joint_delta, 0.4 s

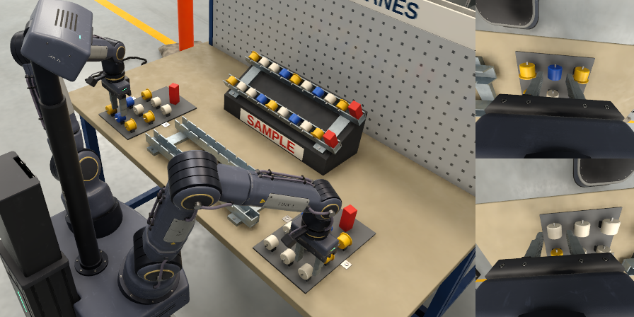R joints 31 4 1 102 -19 66 -24, 340 -440 62, 0 0 -100, -1 100 0, 46. L joints 11 1 -18 105 -19 65 -21, 331 421 63, 0 0 -100, -1 100 0, 46. Torso joints 430. Base. Camera -319 -851 1025, 53 55 -65, 74 -67 4

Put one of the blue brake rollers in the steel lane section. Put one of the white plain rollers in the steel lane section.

R501504498507499489501500 L504508497507501484498500 B500500500
